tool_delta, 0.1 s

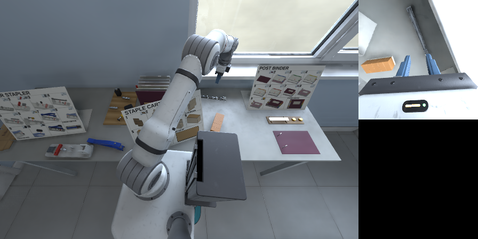R 252 595 678, 0 100 -1, 45 1 89, 36. Base. Head -85 58. Camera 793, 0 85 53, 100 0 0

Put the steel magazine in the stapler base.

R490508526499500485500 B500500500 E500500
